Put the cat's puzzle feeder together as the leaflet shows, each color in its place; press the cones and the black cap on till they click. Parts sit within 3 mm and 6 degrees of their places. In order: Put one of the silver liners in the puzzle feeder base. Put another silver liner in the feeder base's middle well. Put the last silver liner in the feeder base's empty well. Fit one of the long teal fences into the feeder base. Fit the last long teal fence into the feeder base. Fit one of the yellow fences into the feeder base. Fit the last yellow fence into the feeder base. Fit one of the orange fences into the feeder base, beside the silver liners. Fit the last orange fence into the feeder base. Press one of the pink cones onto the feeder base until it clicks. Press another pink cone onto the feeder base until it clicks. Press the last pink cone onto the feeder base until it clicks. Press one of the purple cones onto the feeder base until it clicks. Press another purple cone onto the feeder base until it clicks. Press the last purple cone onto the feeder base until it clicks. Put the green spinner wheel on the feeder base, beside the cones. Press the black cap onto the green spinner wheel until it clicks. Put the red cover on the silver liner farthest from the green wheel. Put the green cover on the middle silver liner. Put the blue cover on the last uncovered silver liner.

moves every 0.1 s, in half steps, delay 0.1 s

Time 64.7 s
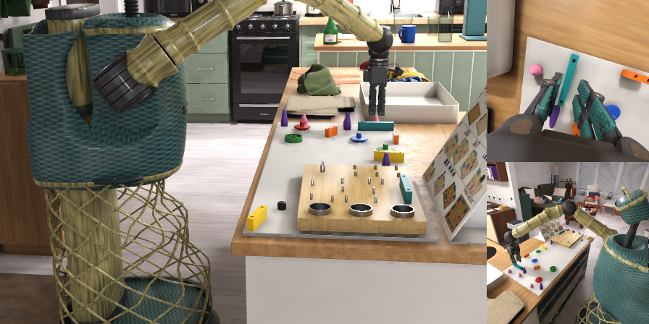C517 R609620780500600500486500401030e522511716

R500504500500500500500
R500500498
hold
hold
hold
R500508498
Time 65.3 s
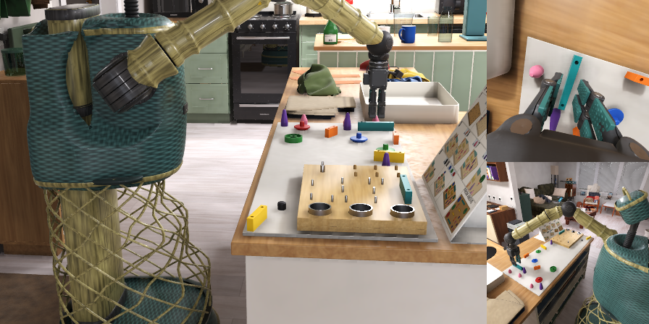C517 R609621780500600500486500401030e522511716

R500518496
R498532494
R496540494
R496534496
R498518498
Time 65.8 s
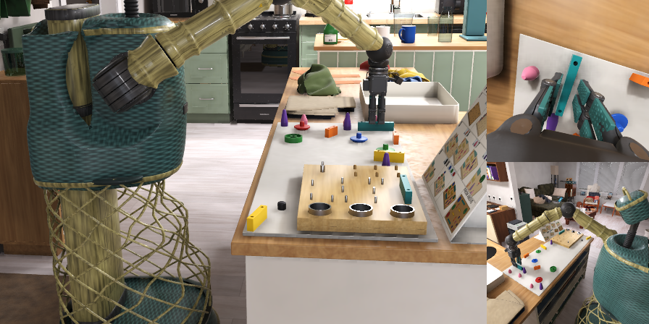C517 R609627779500600500486500401030e524513716

R500506500
hold
R500500500500500500470
hold
R500502502
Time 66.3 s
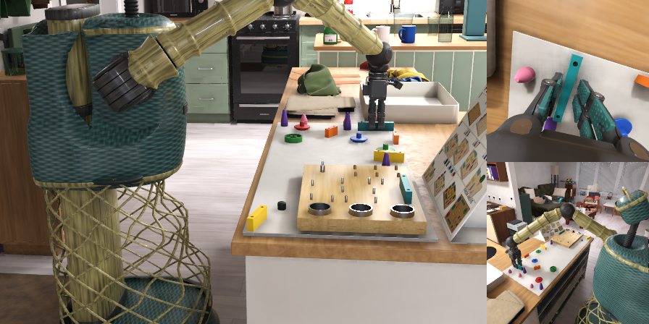C517 R609630779500600500486500401024e524514716

hold
hold
hold
R500500500
R500494500
R500486500
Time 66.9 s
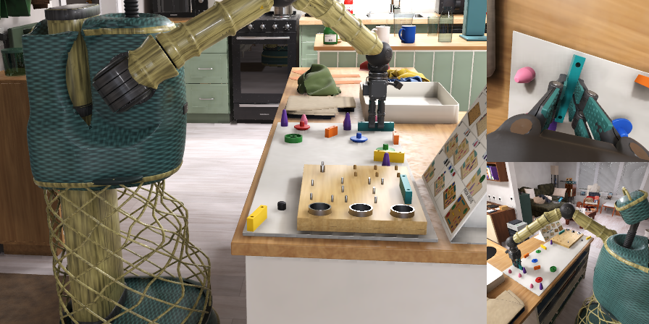C517 R609630779500600500486500401014e524514716

R498470500
R498460500
R500466500
R500478500
hold
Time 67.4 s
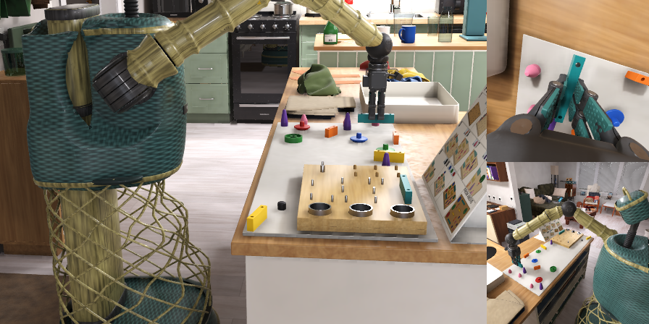C517 R609622779500600500486500401014e522510716

hold
R500500500
hold
R500498500
R498494498
R496492494500502500500
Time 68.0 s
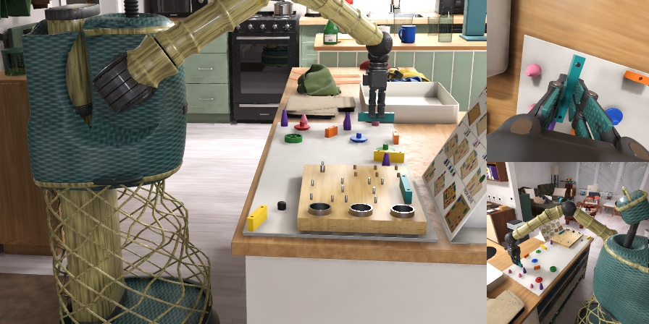C517 R609621779500600500486500401014e522510715

R493490480500506500500
R488490463500510500500e493476470
R476490443500514500500
R465492424500520500500
R456490400500526500500
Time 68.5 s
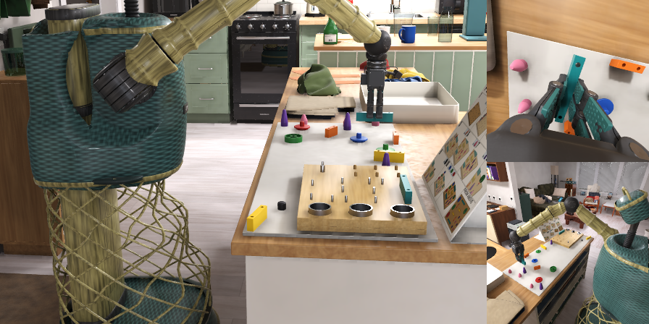C517 R604619766501600500475500403014e518501707

R451488384500530502500
R451490376500532502500e461442430
R455494376500532502500
R453492376500532502500
R447488374498532502500
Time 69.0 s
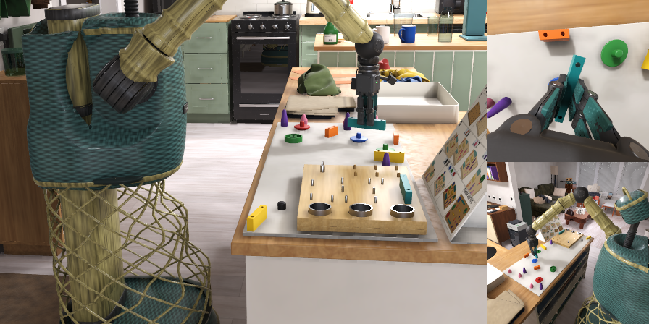C517 R592617737500600501450501413014e509488692

R447486372498532502500e450454440
R449490374498534502500e453462438
R449494374500534502500e452464444
R445492376500532500500e450464448
R443486378498532500500e446464450
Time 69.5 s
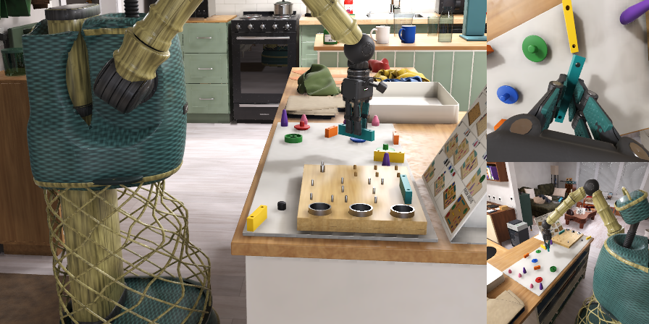C517 R576615698500600501424501435014e493474672

R441484377498532502500e446468454
R443488376498532502500e446474454
R445490376498534502500e448478454
R447492374498534502500e452482454
R447490374498532502500e454484456
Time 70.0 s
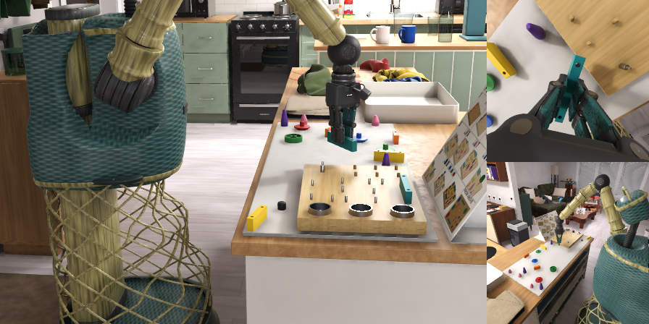C517 R562612668500600501409501459014e480468661

R447488376498532500500e454484460
R447488378498532500500e454486462
R451488378498532502500e458492462
R455488376498532502500e461496464
R455490382498530502500e465496469
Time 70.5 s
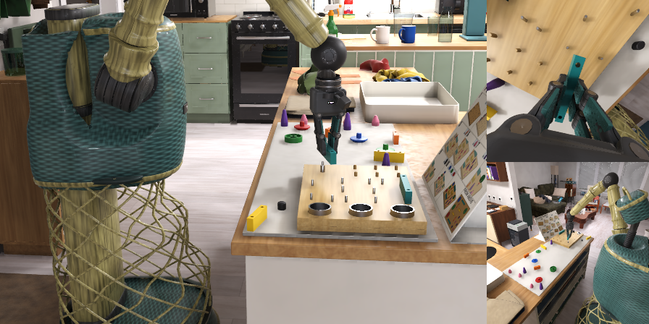C517 R548609634500600501401501489014e467464647

R454490394496528502500e469498471
R464492412496524502500e477498479
R473494431498518500500
R484508453498510500500
R489524472498506502500
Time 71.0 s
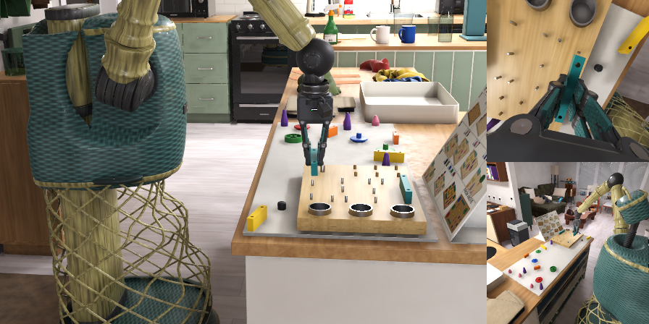C517 R537608609500600501401500512014e458465637

R497532488
R500530496
R500518500
R500506500
R500500502
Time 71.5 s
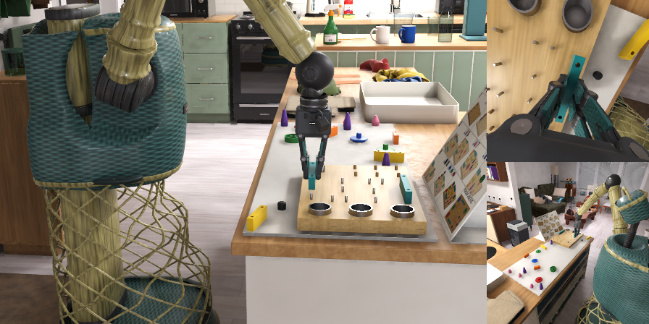C517 R537615607499600500401499513014e463467636

hold
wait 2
R500502500
R500508500500502498500
R500518500
R500524500
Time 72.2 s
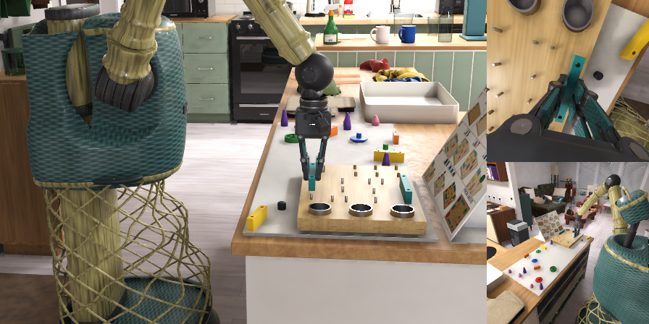C517 R537616607500600500401500514014e464468635

R502524502
R502522504
R502514504
hold
hold
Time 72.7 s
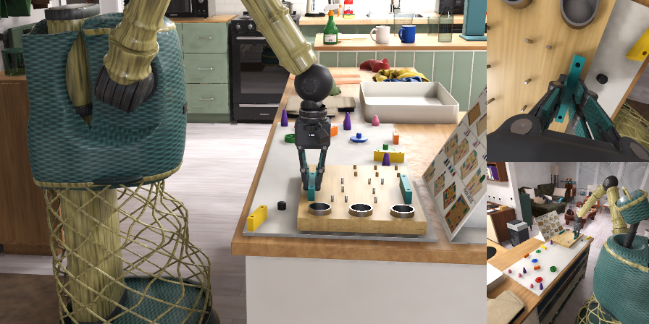C517 R537622607500600500401500513014e467470635

R502500504500500500514
R502500504500500500512
hold
hold
R498494500
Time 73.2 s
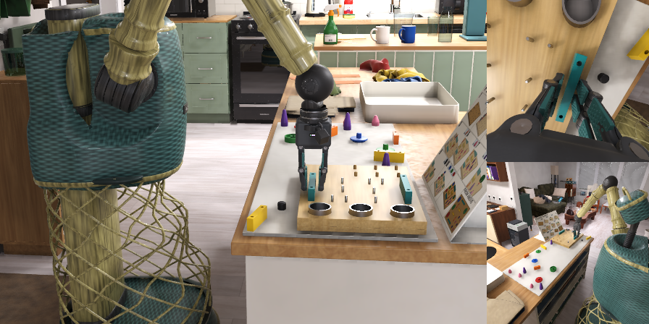C517 R537622607500600500401500513026e467470635

R500488500
R498476500
R496460498e470484503
R488454492500502500500
R475462483500506500500
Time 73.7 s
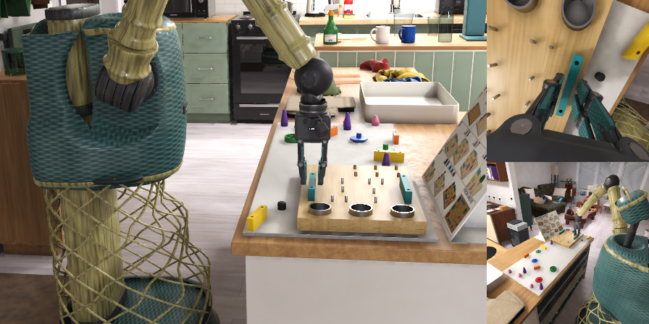C517 R536615607500600500401500514026e461466636

R455480468500510500504
R440498451500514500500
R426514439500516500500
R421520435500518502500e463502468
R420522439500520502500
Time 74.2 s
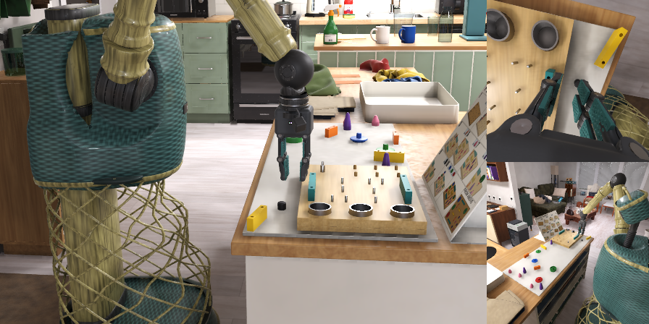C517 R521613594501600500403501525030e450465630

R426520443500518500500
R442516454498514500500
R457514464498510502500
R475512479498506502500
R486514491
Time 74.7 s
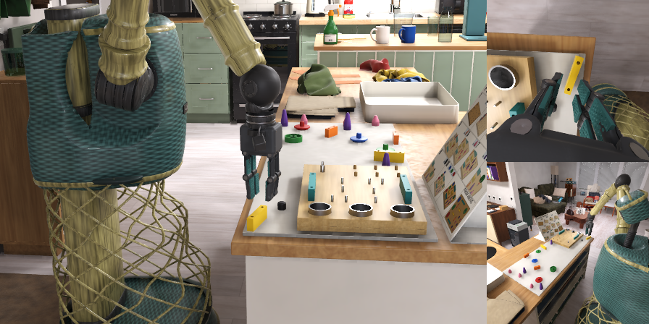C517 R506618582501600500407500538030e445466625

R494514498
R498508500
hold
R500500502
hold
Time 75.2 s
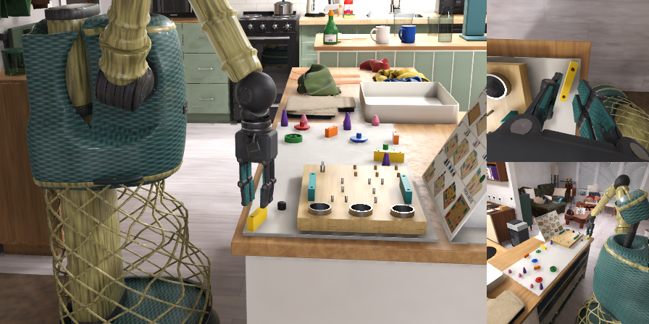C517 R504621580500600500408500539030e446467624

hold
hold
R498508500
R498518498
R498532496
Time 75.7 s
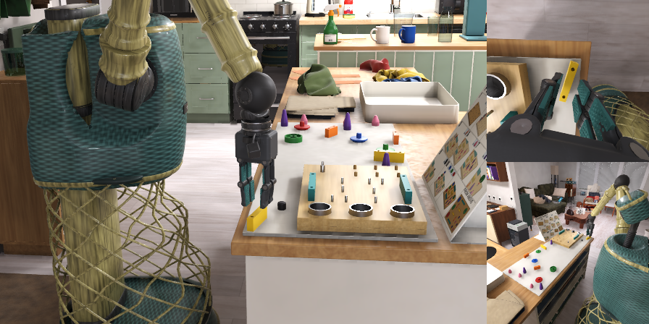C517 R504622580500600500408500539030e448468623

R498542496e517522473
R500532498500502500500
R498518500
hold
hold
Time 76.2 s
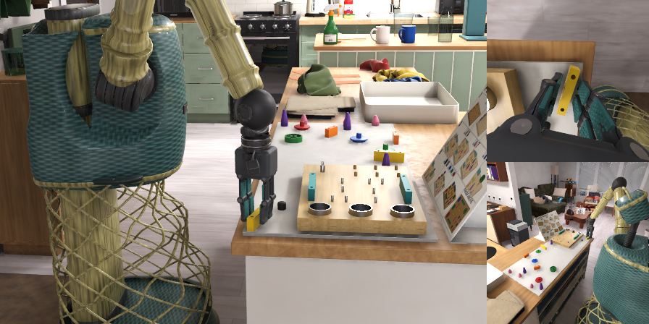C517 R503630579500600500408500539030e451472619

R500498502500500500470
R500500500
hold
hold
hold
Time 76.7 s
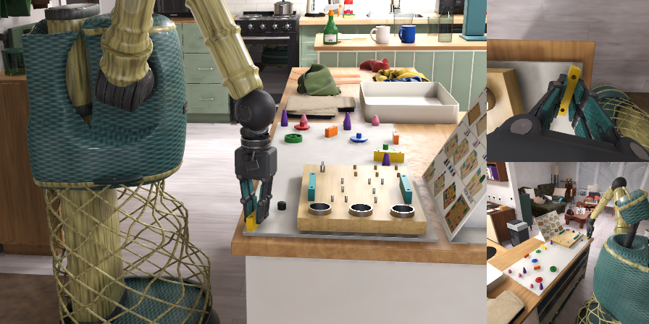C517 R503630579500600500408500539014e451472619

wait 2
R500494502
R500484502
R500470500
R500462500
R500468502
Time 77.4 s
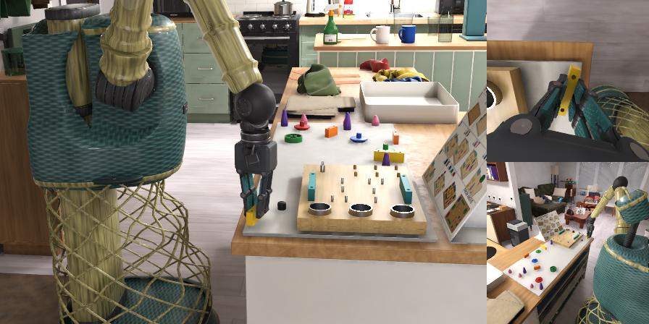C517 R503625579500600500408500539014e448469622

R500478500
hold
R500496500
hold
hold
R502494502
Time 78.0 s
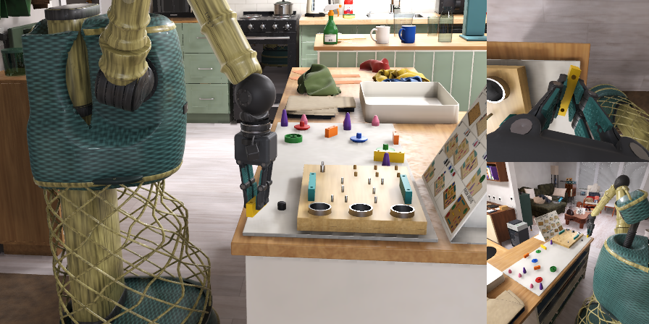C517 R503622579500600500408500539014e446467623

R508486502500498500500
R522468505500496500500
R538452510500496500500e491488518
R561452519500494500500
R581464523500490500500
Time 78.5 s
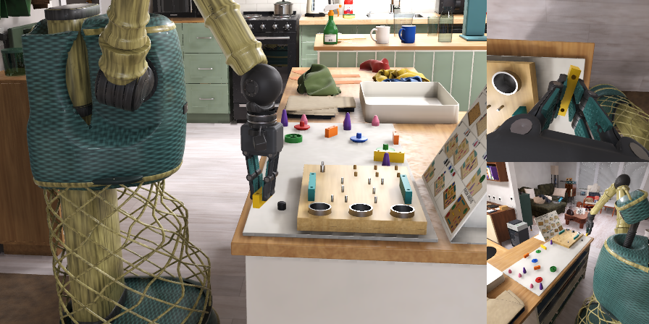C517 R510614581500600500407500537014e446465627

R605482524500488500500
R621496525500486500500e566526497
R631498529500486498500
R635496534500486498500
R631496533500486498500
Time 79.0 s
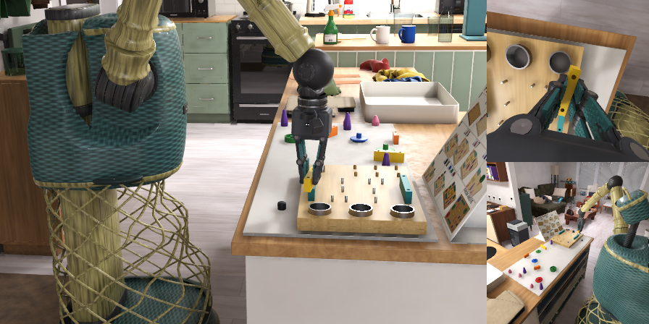C517 R541610588499600500403499525014e466472630

R621498529500486498500e566536499
R601498522500488496500
R579502517500490496500
R553506514500494498500
R532512509500496500500
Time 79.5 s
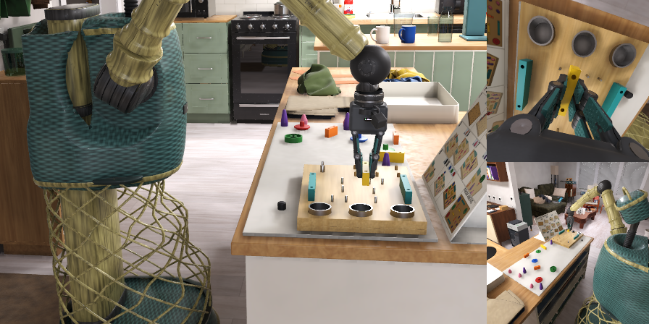C517 R569610595500600500401500514014e481480631

R516518503
R506520500
R500514500500500498500
R498504502
hold
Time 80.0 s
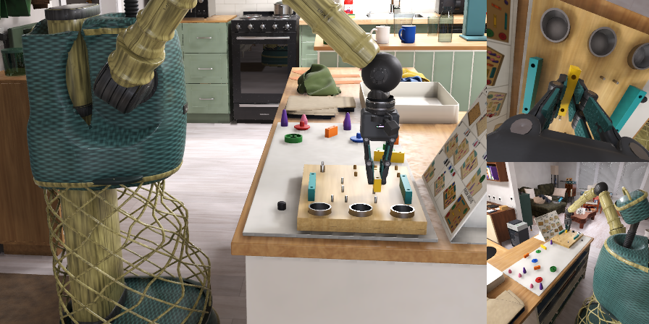C517 R572615595500600500401500513014e484482630

R498500500
hold
hold
R498500500
R498504498
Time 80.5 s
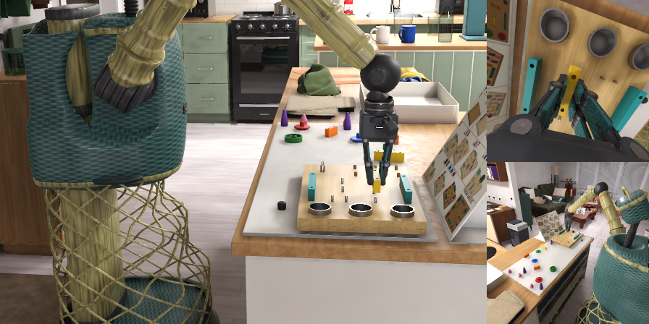C517 R572615595500600500401500513014e484482630

R498506498
R500508500
R500514502
R500520502
R500524500
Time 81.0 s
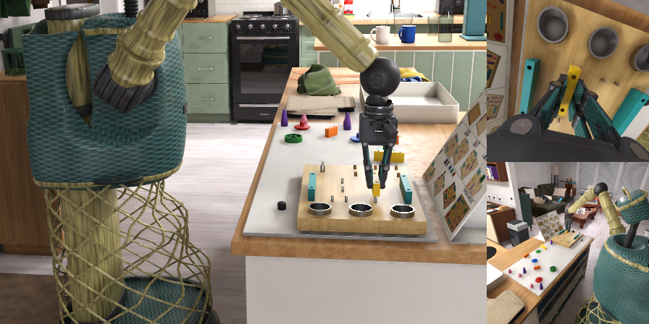C517 R571617595500600500401500513014e485483630

R500522498
R500512500
R500502500
hold
hold
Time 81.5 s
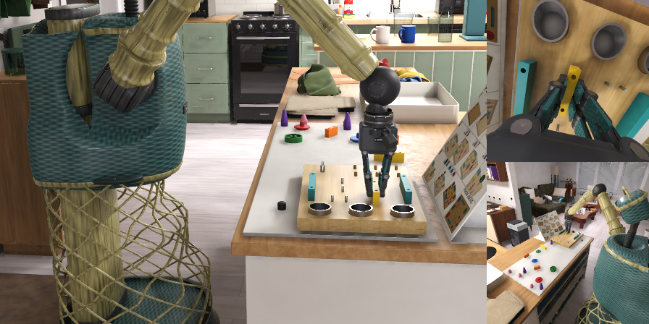C517 R571622595500600500401500513014e487486629

R500500500500500500514
R500500500500500500512
hold
hold
R500496502
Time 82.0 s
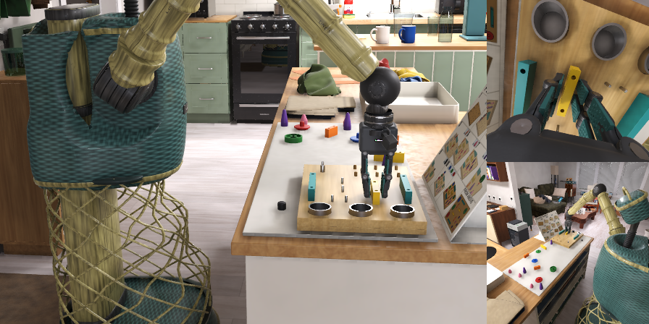C517 R571622594500600500401500513026e487486629

R498490502
R498478502e488490499
R500462504e482484501
R504460510500496500500
R505468522500492500500
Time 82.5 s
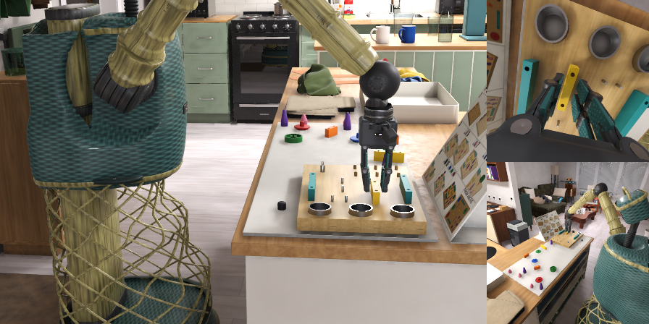C517 R571616595500600500401500513026e484482629

R512482541500484500504
R521492563500474500500
R528498587500464500500
R534502607500456502500e517498527
R535500622500452500500e519500529
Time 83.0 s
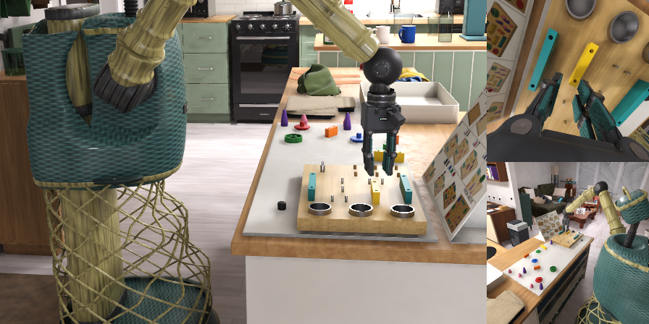C517 R577613612500600500401500489030e486481636

R537500630500448500500e521500533
R537498630500444500500e523504531
R539500626502444500500
R541502622502446500500
R541504622502446500500
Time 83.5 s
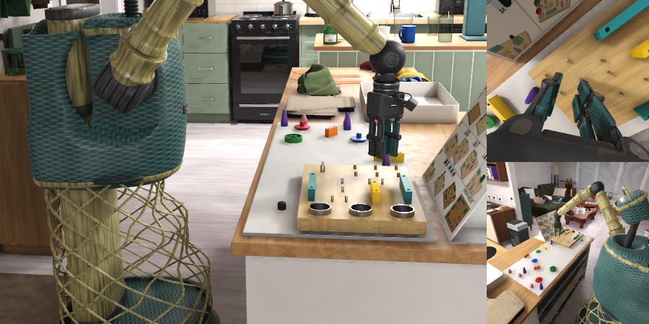C517 R587613646500600500419499441030e493482646

R541502626502446500500e537518528
R541502628502446498500e539522530
R535504616502452498500e537522532
R532506601500458500500e535524531
R525510581500466500500
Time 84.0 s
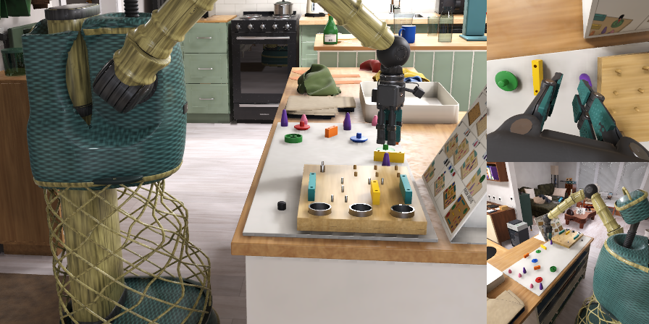C517 R598614679500600500456499410030e504488655

R516518557502476498500
R509524532502486498500
R505528514502494500500
R504524506
R502516502
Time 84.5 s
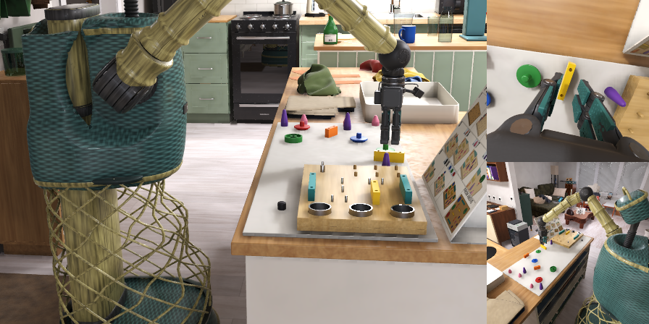C517 R601620691499600500472500404030e509493659

R500504500500500498500
hold
hold
R500500500
hold
R500504500
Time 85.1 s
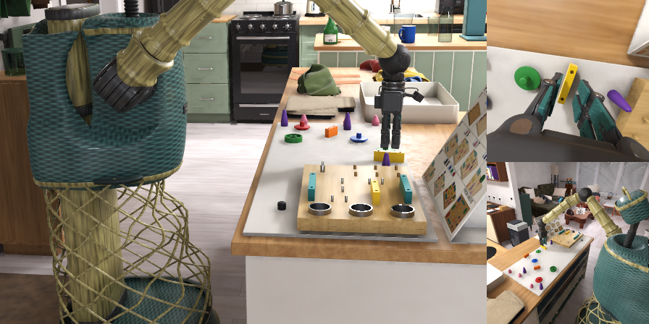C517 R601621691500600500472500404030e509493659

R500512502500502500500
R500524502500504500500
R500536504500504500500
R500534504
R500522502
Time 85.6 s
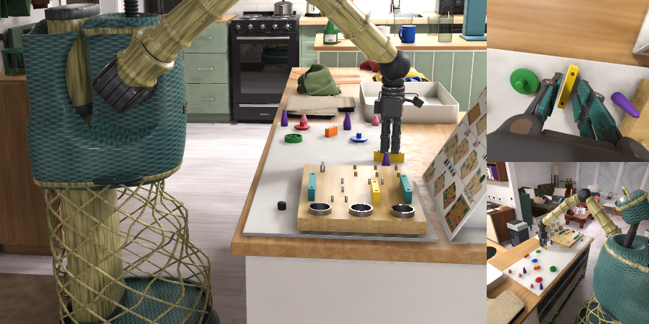C517 R602626691500600500470500405030e512495660

R500508500
hold
hold
R500500500500500500470
hold
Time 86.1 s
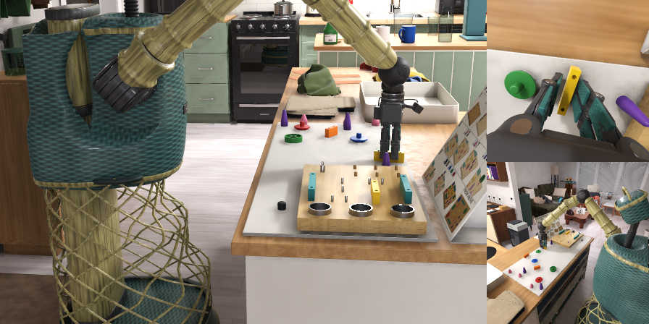C517 R602630691500600500470500405027e513496661

R498500500
hold
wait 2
R500496500
R498490500
R498478502
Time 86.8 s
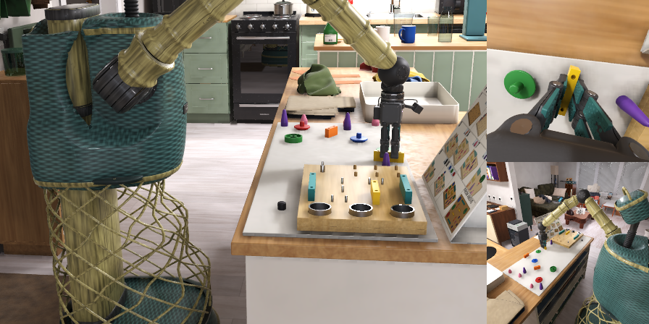C517 R601629691500600500470500405014e513496661

R498464502e486486493
R500462502e486486493
R500474500e490490498
R502486502e496496500
Re500498500
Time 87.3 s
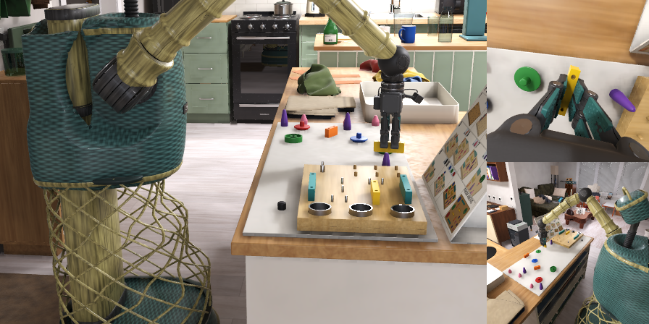C517 R601622691500600500470500405014e510493660

hold
hold
hold
R498490498500502500500
R494480494500504500500
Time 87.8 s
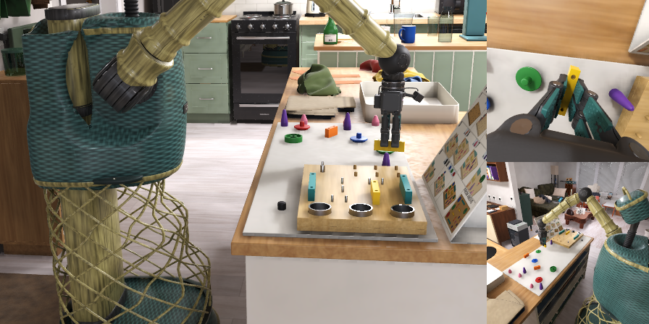C517 R601621691500600500469500405014e509492660

R487466481500510500500
R479458467500518500500
R468460447500528500500
R457472428500538502500e453466474
R446484408500548502500e449466468
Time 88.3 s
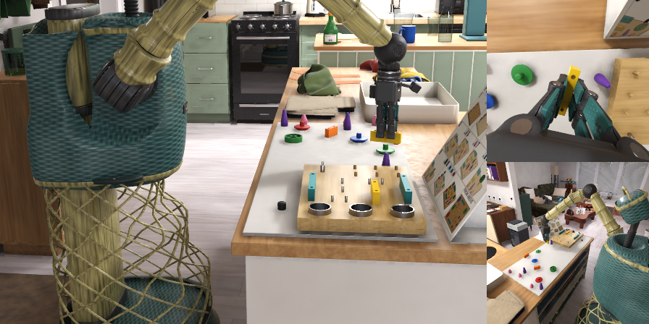C517 R596612682501600500453501412014e502485657

R438494393498554502500e447466470
R435498387500558500500
R433498385500560500500
R431498383498560502500
R431500383498560502500
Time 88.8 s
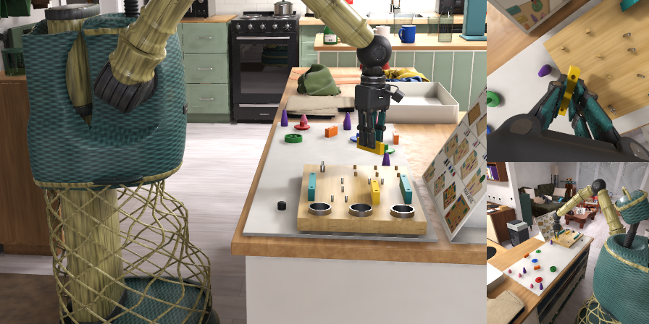C517 R576611649500600501412501453014e485475647

R431502383498560502500e459480478
R429504385498558502500
R436504399498550502500
R449500418498542500500
R464498440498532500500
